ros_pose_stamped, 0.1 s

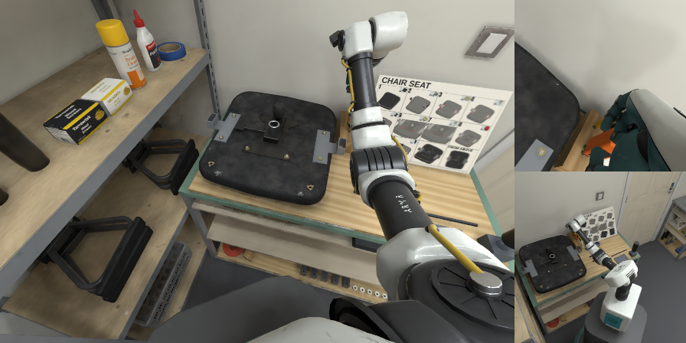R 585 -533 296, 0 0 -100, 85 -53 0, 12, tips 17 28 106, 18 66 107, 6 43 74, -10 40 66, -21 39 60. Base. Head -20 50. Camera 74 -35 677, 59 -21 -78, -34 -94 0
pose: {position: {x: 0.5850, y: -0.5329, z: 0.2959}, orientation: {x: -0.875, y: -0.483, z: 0.001, w: 0.002}}
gripper: {position: 0.0116}
thumb: {thumb_x: 0.0174, thumb_y: 0.0280, thumb_z: 0.1060}
index: {index_x: 0.0175, index_y: 0.0661, index_z: 0.1075}
middle: {middle_x: 0.0065, middle_y: 0.0430, middle_z: 0.0738}
ring: {ring_x: -0.0102, ring_y: 0.0402, ring_z: 0.0658}
little: {little_x: -0.0214, little_y: 0.0392, little_z: 0.0598}
base: {forward: 0.0000, left: 0.0000, turn_left: 0.000}
head: {pan: -0.348, tilt: 0.873}

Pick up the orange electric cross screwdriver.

pose: {position: {x: 0.5851, y: -0.5301, z: 0.2971}, orientation: {x: -0.875, y: -0.484, z: 0.001, w: 0.002}}
gripper: {position: 0.0117}
thumb: {thumb_x: 0.0174, thumb_y: 0.0278, thumb_z: 0.1058}
index: {index_x: 0.0176, index_y: 0.0658, index_z: 0.1069}
middle: {middle_x: 0.0065, middle_y: 0.0431, middle_z: 0.0739}
ring: {ring_x: -0.0102, ring_y: 0.0401, ring_z: 0.0658}
little: {little_x: -0.0213, little_y: 0.0392, little_z: 0.0599}
base: {forward: -0.0013, left: -0.0251, turn_left: -0.040}
